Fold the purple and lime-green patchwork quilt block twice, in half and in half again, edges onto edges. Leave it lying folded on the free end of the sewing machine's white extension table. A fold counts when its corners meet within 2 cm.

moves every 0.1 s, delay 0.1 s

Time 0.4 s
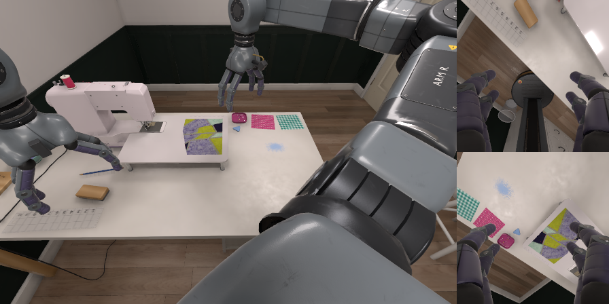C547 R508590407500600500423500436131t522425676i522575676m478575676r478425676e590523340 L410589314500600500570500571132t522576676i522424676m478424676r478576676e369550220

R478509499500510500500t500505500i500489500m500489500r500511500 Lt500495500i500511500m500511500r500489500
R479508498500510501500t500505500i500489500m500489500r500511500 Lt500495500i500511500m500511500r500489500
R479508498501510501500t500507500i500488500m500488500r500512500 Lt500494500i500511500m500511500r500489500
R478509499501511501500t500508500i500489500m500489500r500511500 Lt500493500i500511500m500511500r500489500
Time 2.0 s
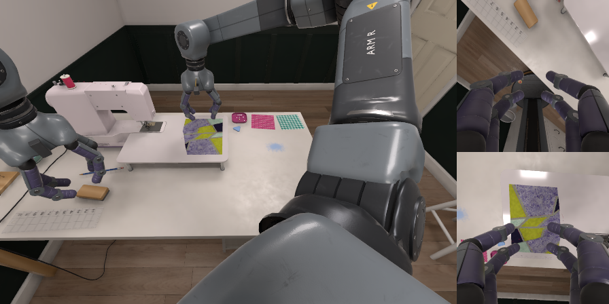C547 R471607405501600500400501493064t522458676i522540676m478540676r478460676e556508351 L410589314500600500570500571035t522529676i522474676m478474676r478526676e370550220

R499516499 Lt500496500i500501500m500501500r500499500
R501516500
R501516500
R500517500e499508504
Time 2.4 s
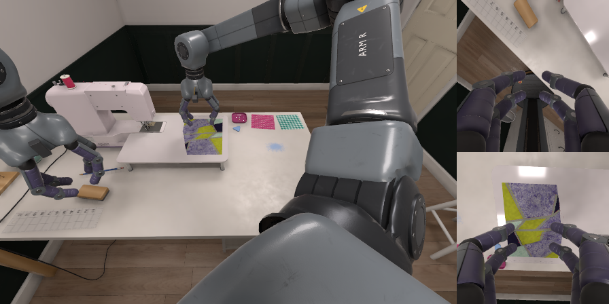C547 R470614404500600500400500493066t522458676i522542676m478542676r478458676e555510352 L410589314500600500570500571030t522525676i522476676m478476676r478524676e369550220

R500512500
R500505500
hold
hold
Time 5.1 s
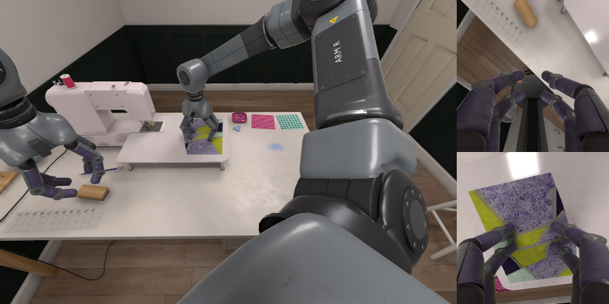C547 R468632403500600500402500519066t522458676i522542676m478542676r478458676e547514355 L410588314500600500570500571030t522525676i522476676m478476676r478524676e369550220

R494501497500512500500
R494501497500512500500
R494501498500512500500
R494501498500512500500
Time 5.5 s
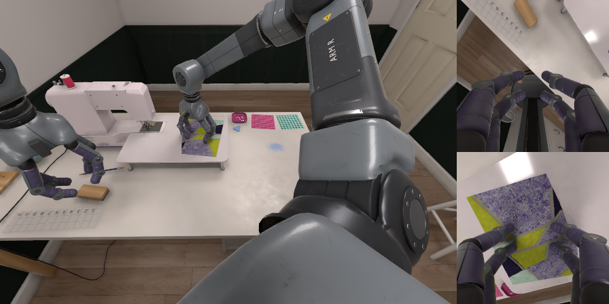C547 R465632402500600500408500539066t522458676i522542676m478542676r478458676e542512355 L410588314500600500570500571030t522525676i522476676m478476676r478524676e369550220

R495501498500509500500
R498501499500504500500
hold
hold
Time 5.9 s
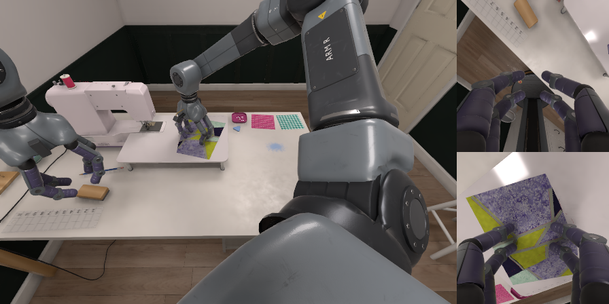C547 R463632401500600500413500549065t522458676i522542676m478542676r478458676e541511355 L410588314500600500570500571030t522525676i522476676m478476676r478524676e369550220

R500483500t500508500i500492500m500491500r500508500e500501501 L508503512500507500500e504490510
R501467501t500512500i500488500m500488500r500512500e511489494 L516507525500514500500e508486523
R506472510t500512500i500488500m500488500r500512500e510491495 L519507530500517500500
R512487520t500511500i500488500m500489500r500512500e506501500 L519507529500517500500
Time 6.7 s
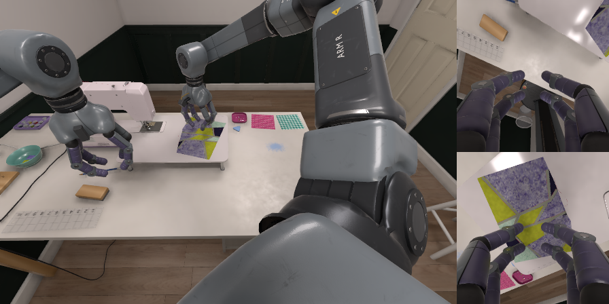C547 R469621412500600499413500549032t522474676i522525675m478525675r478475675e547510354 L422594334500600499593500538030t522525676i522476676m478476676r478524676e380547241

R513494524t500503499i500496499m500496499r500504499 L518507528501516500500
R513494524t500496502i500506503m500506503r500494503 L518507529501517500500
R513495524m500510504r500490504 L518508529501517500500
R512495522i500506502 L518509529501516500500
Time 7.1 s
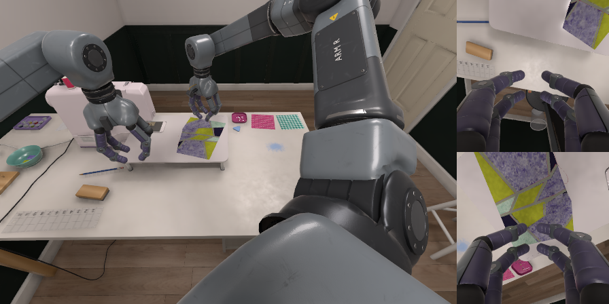C547 R475618423500600499413500549024t522478675i522521675m478521675r478479675e547513355 L430597347500600499599500513030t522525676i522476676m478476676r478524676e389547253

R508496514 L518513528501516500500
Rt500499500 L519517528501517500500
L518520529501517500500
L518521529501517500500
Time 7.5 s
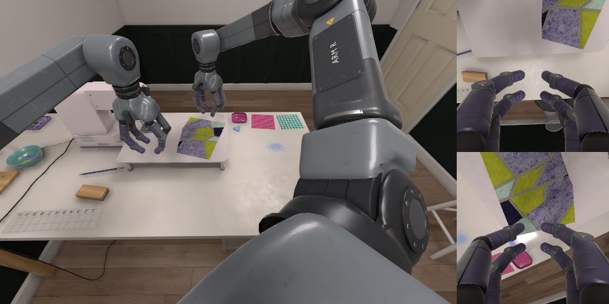C547 R478617428500600499413500549030t522476676i522524676m478524676r478476676e546514356 L439604360500600499599499487030t522525676i522476676m478476676r478524676e401549264

L518521528501517500500
L518520528501516500500
L518520529502516500500
L517519527502515500500
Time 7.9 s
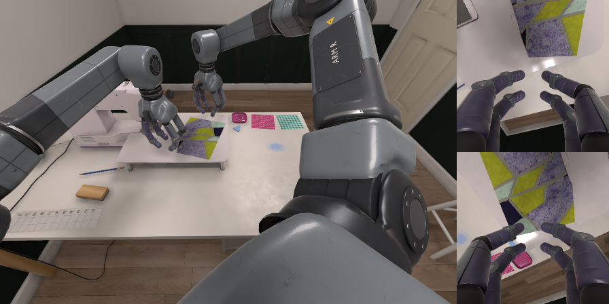C547 R478617428500600500413500549030t522475676i522524676m478524676r478476676e546514356 L446612371500600498594499465030t522525676i522476676m478476676r478524676e413551271

L511512517501510501500
hold
hold
hold
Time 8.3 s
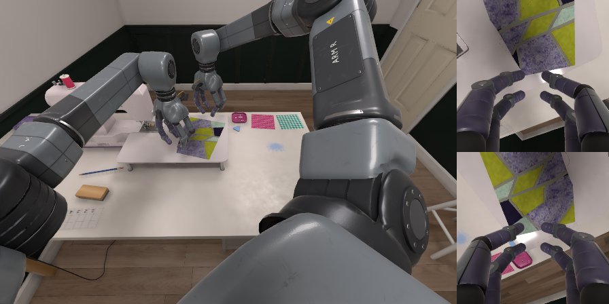C547 R478617428500600500413500549030t522475676i522524676m478524676r478476676e546514355 L450617379500600499587500451030t522525676i522476676m478476676r478524676e425552276

hold
hold
R497507503500494500500 L508506499501494499500
R493512505500489500500 L515512497501489499500
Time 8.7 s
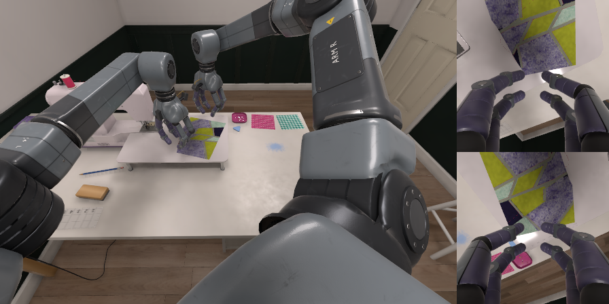C547 R478617428500600500412500548030t522475676i522524676m478524676r478476676e545515356 L451617379500600500588500452030t522525676i522476676m478476676r478524676e424553276

R492514505500487500500 L516514497500487500500
R493514505500487500500 L516514497500487500500
R493514506501487500500 L518514497500487500500
R494514505501488500500 L517514497500488500500
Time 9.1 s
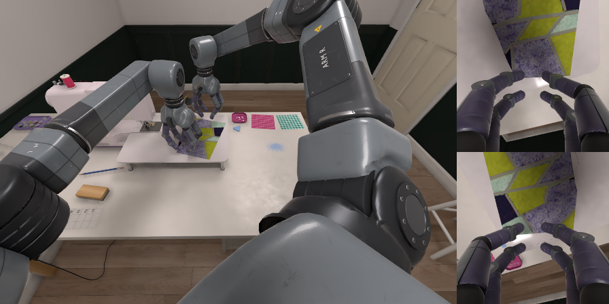C547 R475623430500600499405500532030t522475676i522525676m478524676r478476676e542518358 L457623377500600500595500468030t522525676i522476676m478476676r478524676e425555276

R496516503501493500500 L510516498500493500500
R499518501 L502519499
R500514500 L499515500
R500508500500500501500 L500508500
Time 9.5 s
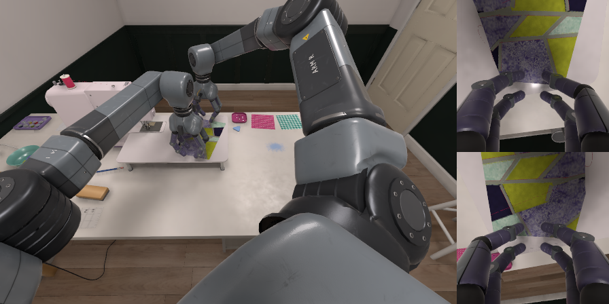C547 R473631432501600500402501521030t522475676i522525676m478524676r478476676e538523360 L462631377500600500598500479030t522525676i522476676m478476676r478524676e428559276

R500503499
L500500499
hold
hold
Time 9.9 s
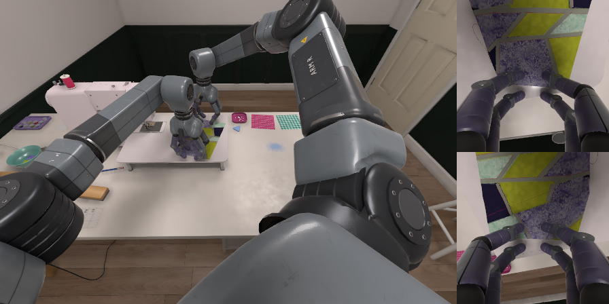C547 R473633432500600500402500521030t522476676i522524676m478524676r478476676e538523360 L462632377500600500598500479030t522524676i522476676m478476676r478524676e427559277

hold
R500501500 L500501500
L500502500
L500503500
R500502500t500504500i500496500m500496500r500504500 Lt500495500i500505500m500505500r500495500
Rt500505500i500495500m500495500r500505500 Lt500494500
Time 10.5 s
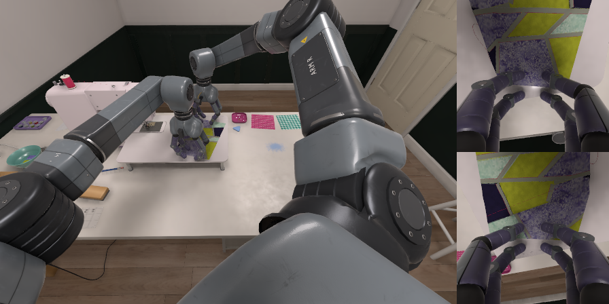C547 R473633432500600500402500521028t522476676i522524676m478524676r478476676e538523360 L462633377500600500598500479028t522523676i522476676m478476676r478524676e428560277

Rt500505500m500495500 Lt500494500i500505500m500505500r500495500
Rt500505500i500495500m500495500r500505500 L500504500t500494500i500505500m500505500r500495500
Rt500505500i500496500m500495500r500505500 Lt500495500i500505500m500505500r500495500
Rt500505500i500496500m500495500r500505500 Lt500495500i500505500m500505500r500495500
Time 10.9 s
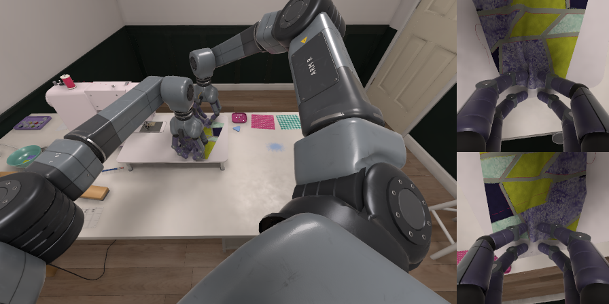C547 R473633432500600500402500521014t522484676i522517676m478517676r478483676e538523360 L462633377500600500598500479012t522514676i522483676m478483676r478517676e428560277

Rt500504500i500496500m500495500r500505500 Lt500495500i500505500m500505500r500495500
Rt500504500i500496500m500495500r500505500 L499503500t500496500i500504500m500504500r500496500
R500503500t500504500i500496500m500495500r500505500 Lt500496500i500504500m500504500r500496500
Rt500504500i500496500m500495500r500505500 Lt500496500i500504500m500504500r500496500
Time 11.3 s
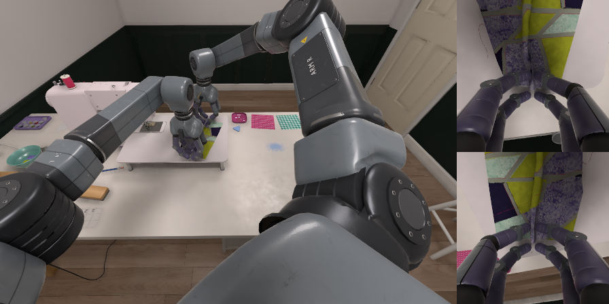C547 R473633432500600500402500521005t522489675i522513675m478512676r478488676e538523360 L462633377500600500598500479001t522509675i522489675m478488675r478512675e427560277

R500502500t500504500i500496500m500496500r500504500 L500504500t500496501i500504501m500504501r500496501
Rt500504500i500496500m500496500r500504500 Lt500495500i500505500m500504500r500496500
Rt500505500i500495500m500495500r500505500 Lt500501500i500500499m500505500r500495500
Rt500501500i500499500m500494500r500506500 Lt500501499i500500499m500506500r500494500
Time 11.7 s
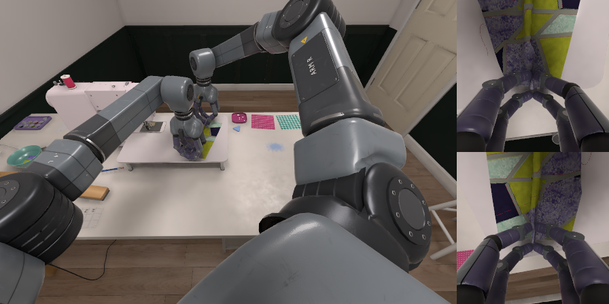C547 R473633432500600500402500521001t522492676i522512676m478508676r478492676e538523360 L462632377500600501598500479000t522507677i522489677m478492676r478508676e427560277

Rt500500499m500493499r500507499 L499504500m500506499r500494499
Rt500511495i500485494m500486493r500514493 Lt500493497i500509497m500508496r500492496
Rt500520491i500473487m500474485r500526485 Lt500484493i500521490m500521488r500479488
R500503501t500526486i500464479m500464477r500536477 Lt500476487i500532482m500532480r500468480
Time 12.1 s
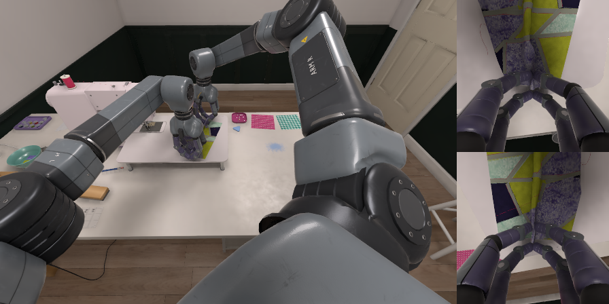C547 R473632432500600500402500521000t522492676i522511676m478507677r478493677e538523360 L462632377500600500598500479000t522508676i522489676m478493677r478507677e428559277

Rm500465478r500535478 Lt500475486i500535480m500534479r500466479
hold
hold
R500492500500502499500 L497494501500501500500
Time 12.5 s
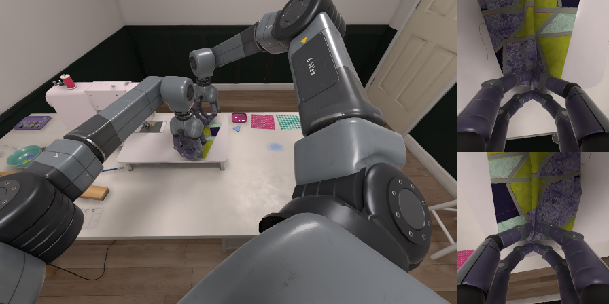C547 R473632432500600500402500521000t522493676i522511676m478506676r478494676e538523360 L462633377500600500598500479000t522507676i522489675m478494676r478506676e427560277

R500483500500503500500 L493485501500503500500
R498477499502506504500 L486478502501505504500
R497476499503509507500 L480476504502508508500
R497476499503510509500 L479476504503510509500
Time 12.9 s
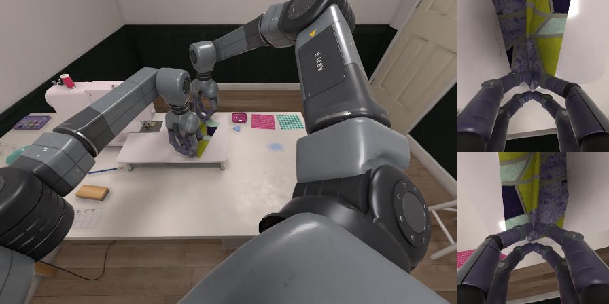C547 R472624432495600502405494529000t522493676i522511676m478506676r478494676e544518358 L456624378494600502596506471000t522507676i522489676m478494676r478506676e426554276

R496478500503509510500 L478478506503509510500
R490480504504508511500 L474480510504508512500
R484481508505508513500 L470481513505508513500
R482481509506507514500 L468482515506508513500
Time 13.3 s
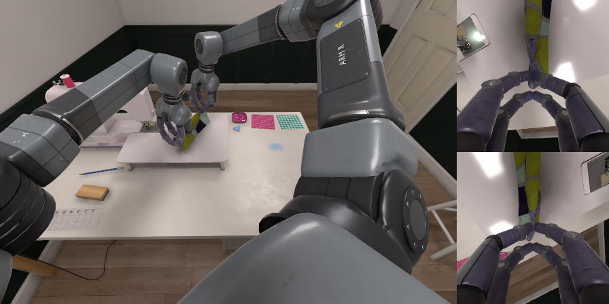C547 R467615434478597511412476541000t522493676i522511676m478506676r478494676e553516355 L444615383478597510588524460000t522507676i522489676m478494676r478506676e423547276

R483483508506507513500 L471483514506507513500
R490489505504504508500 L483489508504504508500
L495496503502501503500
R499500500
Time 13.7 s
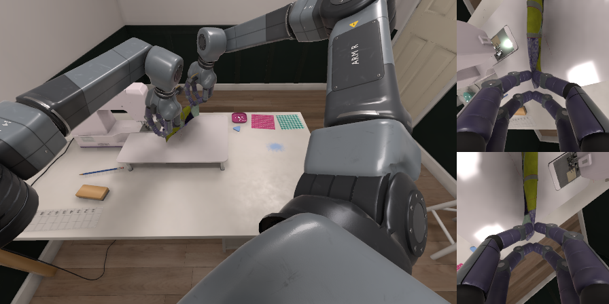C547 R463610437468593518418463544000t522493676i522511676m478506676r478494676e557516355 L435610387467593518582537456000t522507676i522489676m478494676r478506676e422544275

hold
L500500499
hold
hold
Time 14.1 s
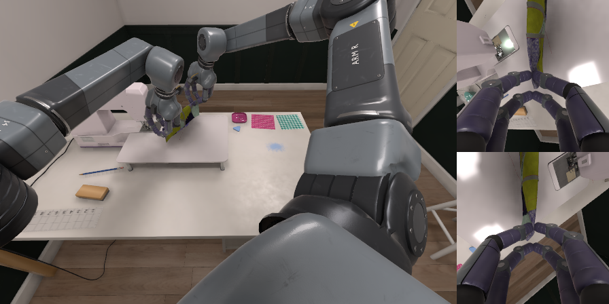C547 R462610437467593518418463544000t522493676i522511676m478506676r478494676e557516355 L435610387467593518582537456000t522507676i522489676m478494676r478506676e422544275

hold
hold
hold
hold
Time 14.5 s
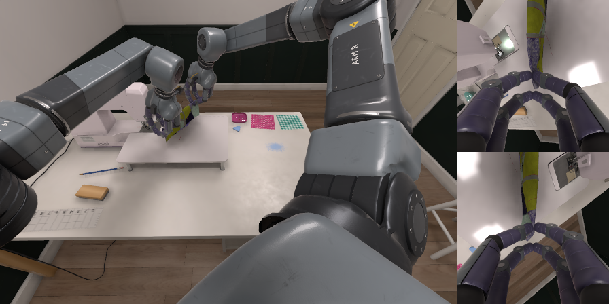C547 R462610437467593518418463544000t522493676i522511676m478506676r478494676e557516354 L435610387467593518582537456000t522507676i522489676m478494676r478506676e422544275

hold
hold
hold
hold
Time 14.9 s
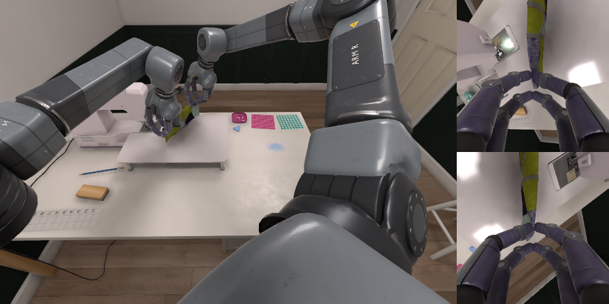C547 R462610437467593518418463544000t522493676i522511676m478506676r478494676e557516354 L435610387467593518582537456000t522507676i522489676m478494676r478506676e422544275

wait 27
R520508489500501500500e523505495 L519507489
R540515479e546510488 L538514479500501500500
R546525476 L545524475
R542538477 L543537477
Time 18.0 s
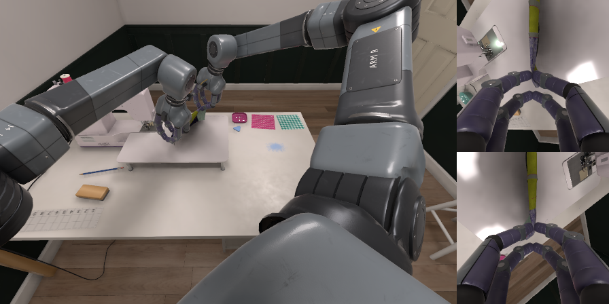C547 R473614431467593519419462545000t522493676i522511676m478506676r478494676e567519352 L446615381467593518581538456000t522507676i522489676m478494676r478506676e421544274

R530543482 L531542483
R514531491 L515530492
R505517496 L504517497
R502509497 L501508498
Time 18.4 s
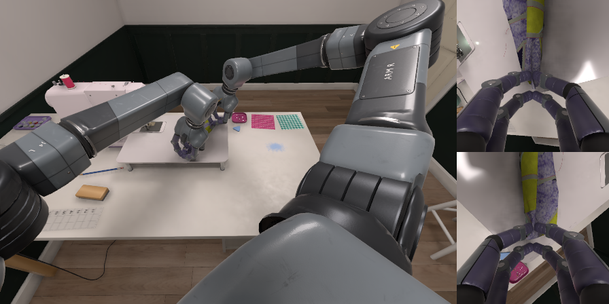C547 R484630424467593518419463545000t522493676i522511676m478506676r478494676e580527348 L457630375467593518581538456000t522507676i522489676m478494676r478506676e422550275

R501504498 L501504498
hold
hold
L500500500
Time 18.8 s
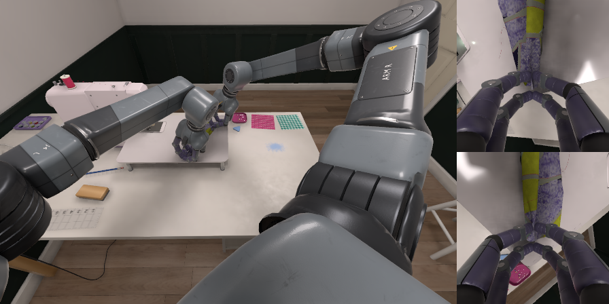C547 R484632424468593518419463545000t522493676i522511676m478506676r478494676e579527349 L457632375467593518581537455000t522507676i522489676m478494676r478506676e422551275

R500499500
Ri500465480m500466479r500534479 Lt500476487i500534481m500532480r500468480
R500499500500499501500t500515491i500475486m500477486r500523486 Lt500485491i500524487m500522487r500478487
R500498501t500506496i500487494m500491494r500509494 L500498500t500495496i500511495m500508495r500492495
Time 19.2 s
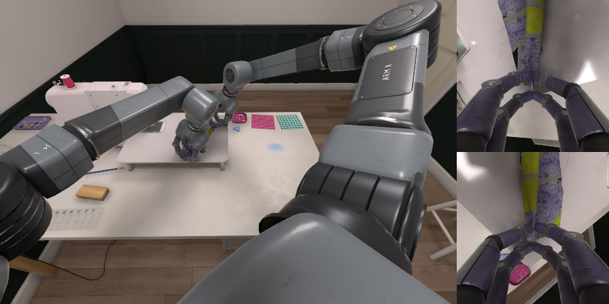C547 R485631424467593518419462544000t522493676i522511676m478506676r478494676e580527349 L458631375467593518581537455000t522507676i522489676m478494676r478506676e422551275

R503493499t500489499i500507499m500511499r500489499 L503493499t500512500i500492500m500488500r500512500
R506486497500500499500t500495500i500502500m500505500r500495500 L505486497500500499500t500505501i500498501m500494501r500506501
R504480498498500495500t500487501i500512501m500512501r500488501 L503480497498500495500t500513501i500488501m500487501r500513501
R498477500495500491500t500485501i500515501m500516501r500484501 L498477500495500491500t500514501i500485501m500485501r500515501
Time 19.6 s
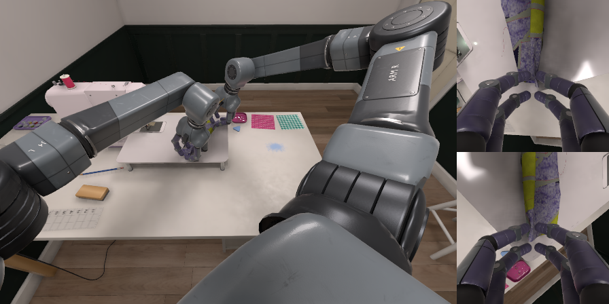C547 R486627424468593517418463544008t522486675i522513675m478512675r478487675e581527347 L459627374469593518582536455009t522514676i522486676m478487676r478513676e422550275

R494477501494500489500t500488500 L494478502494500489500t500512500i500487500
R494479502494500489500t500494500 L494480503494500490500
R497487501496500493500r500497500 L498487501496500494500
hold
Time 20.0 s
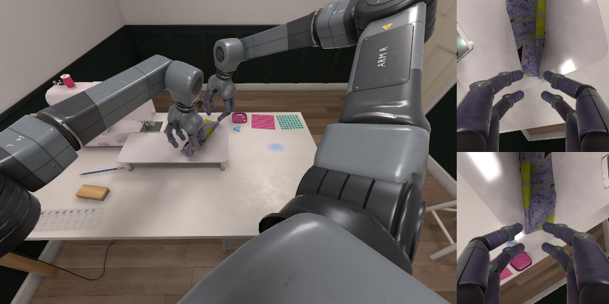C547 R485618424483598509414481547036t522473676i522528676m478527676r478473676e569516350 L458618374484598509586519453036t522528676i522472676m478473676r478527676e421548274

hold
R500499500 L500500500
R499499500
hold
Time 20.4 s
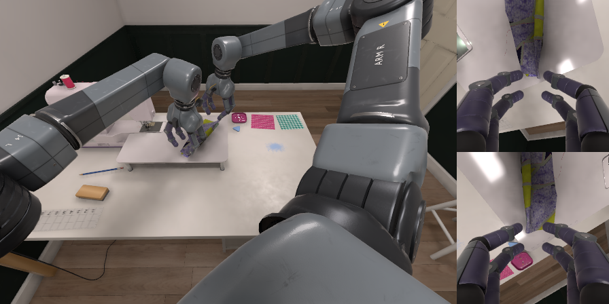C547 R485618424483598509414481547036t522472676i522528676m478528676r478473676e569516350 L458618374483598509586519453036t522528676i522472676m478473676r478527676e420548274

hold
R499499500 L499499499
hold
L499500500
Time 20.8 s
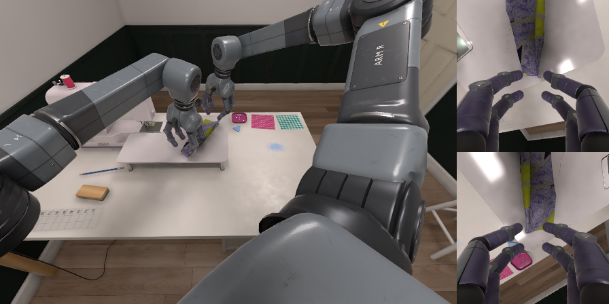C547 R485618424483598509414481547036t522472676i522528676m478528676r478473676e568515350 L458618374483598509586519453036t522528676i522472676m478473676r478527676e420548274

hold
hold
R502515499t500502499i500496499m500496499r500503499e502508503 L502514499500499500500t500497499i500503499m500504499r500496499
R503529498t500510497i500485496m500486496r500514496 L503528499t500491497i500512496m500513496r500487496
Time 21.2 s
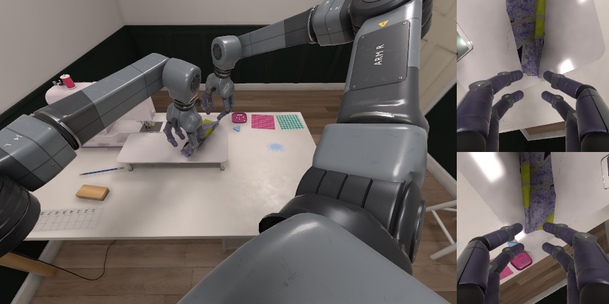C547 R485620424483598509414481547035t522473676i522527676m478527676r478473676e569517351 L458620374483598509586519453035t522527676i522473676m478473676r478527676e420549275

R503530499t500503500i500495499m500495499r500505499 L503530500t500497499i500504499m500505499r500495499
R501522500t500510497i500485495m500486495r500515495 L501522501t500492498i500512497m500512496r500488496
R500514499t500497502i500506502m500506502r500494502 L500514499t500503502i500496502m500495502r500505502
R500508499 L500507499501500500500m500494502r500506502
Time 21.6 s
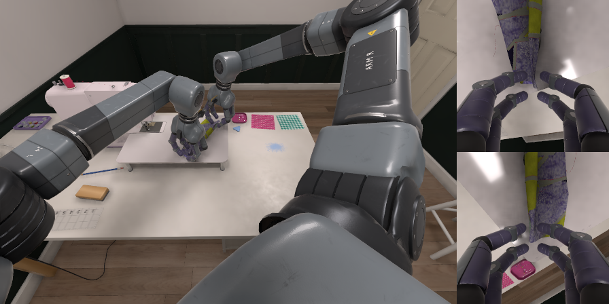C547 R486631424483598509414481547014t522481674i522515673m478516673r478485672e567520352 L459631374483598509587519454018t522520674i522482673m478483673r478517673e421554275

L500503499
Li500497501
Rt500499500
Rt500504500i500496500m500497500r500503500 Lt500496500i500503500m500504500r500496500
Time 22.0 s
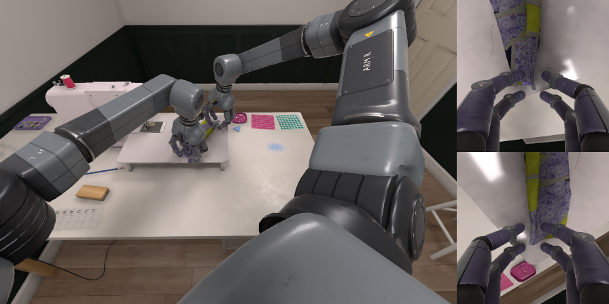C547 R486632424483598509414481547029t522476676i522524676m478524676r478476675e567520353 L459632374483598509586519454029t522524676i522476676m478476676r478524676e421555275

Rt500505500m500496500 Lt500495500i500504500
Rt500505500i500495500r500504500 Lt500495500i500504500m500505500r500495500
Rt500505500i500496500m500496500r500504500 Lt500495500i500504500m500505500r500495500
Rt500505500i500496500m500496500r500504500 Lt500495500i500504500m500504500r500496500
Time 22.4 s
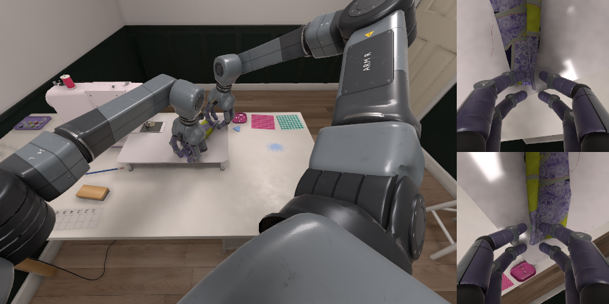C547 R486632424483598509414481547018t522482676i522519676m478520676r478480675e567520353 L459632374483598509587519454019t522518676i522480676m478481676r478519676e421555275

Rt500505500i500495500m500496500r500504500 Lt500495500i500504500m500505500r500495500
Rt500505500i500495500m500496500r500504500 Lt500495500i500504500m500505500r500495500
Rt500505500i500495500m500496500r500504500 Lt500495500i500504500m500505500r500495500
Rt500505500i500495500m500496500r500504500 Lt500495500i500504500m500505500r500495500
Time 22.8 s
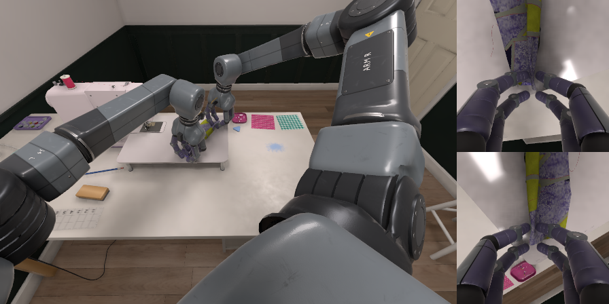C547 R486632424483598509414481547006t522489676i522513676m478515676r478484675e567520353 L459632374483598509587519454008t522512676i522485676m478487676r478513676e421555275

Rt500505500i500495500m500496500r500504500 Lt500495500i500504500m500505500r500495500
Rt500505500i500495500m500496500r500504500 Lt500496500i500504500m500505500r500495500
Rt500505500i500495500m500496500r500504500 Lt500495500i500505500m500505500r500495500
Rt500506499i500494499m500496500r500504500 Lt500495500i500505500m500505500r500495500
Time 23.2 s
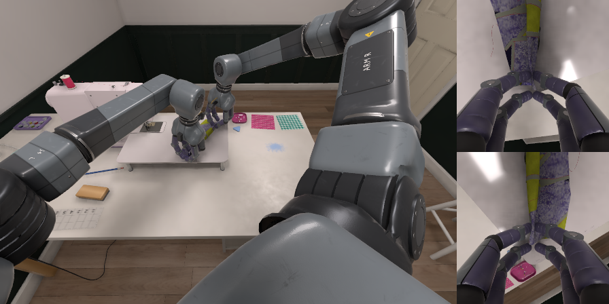C547 R486632424483598509414481547000t522492677i522511677m478511676r478489676e567520353 L459632374483598509587519454000t522507677i522488676m478492676r478509676e421555275

Rt500503499i500497499m500496500r500504500 Lt500494499i500506499m500506499r500494499
Rm500496500r500504500 Lt500496498i500504498m500504498r500496498
Rm500495500r500505500 Lt500487494i500518492m500517492r500483492
Rm500495500r500505500 Lt500478488i500530484m500529484r500471484
Rm500493499r500506499 Lt500473484i500538478m500536478r500464478
Rt500508497i500490496m500491496r500509496
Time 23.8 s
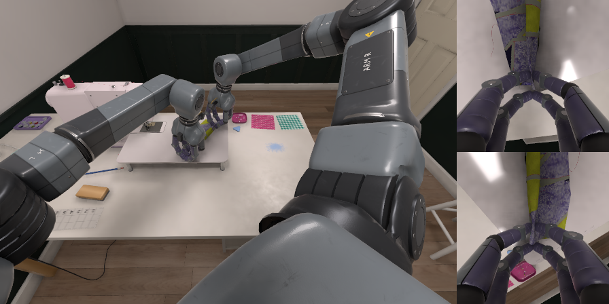C547 R486632424483598509414481547000t522493677i522511677m478506677r478493677e567520353 L459632374483598509587519454000t522506677i522488676m478494676r478506676e421555275

Rt500517491i500477488m500478488r500522488
Rt500526486i500465481m500467480r500533480 Li500537479
Rt500528485i500462478m500465478r500535478
R501500499501500501500 L500500499500500501500
R505500497503500504500 L504500497502500504500
R509499496504500508500 L509500495505500508500
R511500494505500509500 L510500495505500509500
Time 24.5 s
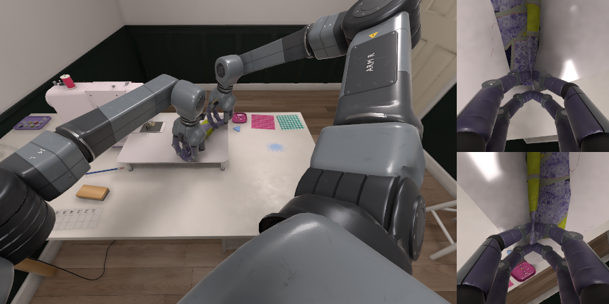C547 R487632423479597512415476546000t522493677i522511677m478506676r478493676e575523350 L460632373479597511586524454000t522506677i522488676m478494676r478506676e422553275

R510501494505500509500e529510486 L510500495504500509500
R508501495504500508500e522505487 L508501495504500508500
R507500496503500506500 L507500496504500506500
R505500496502500504500 L506500496502500504500
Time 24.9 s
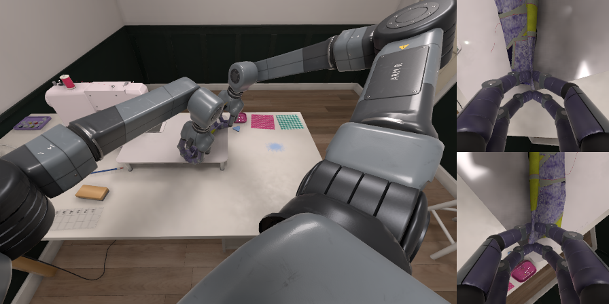C547 R491631421466592518419462544000t522494677i522511677m478506676r478493676e586526344 L463632372467593518582538456000t522506677i522488676m478494676r478506676e424550276

R503500497 L504499497501500502500
hold
L499500500
hold
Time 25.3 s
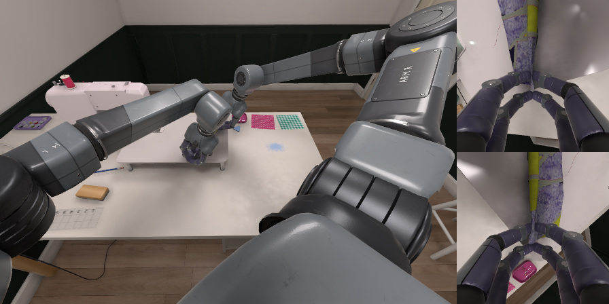C547 R491631420464591520420459543000t522494677i522511677m478506676r478493676e587526343 L465631371464591520581541457000t522506677i522488676m478494676r478506676e424550276

hold
hold
R501500500 L501499500
L502499500
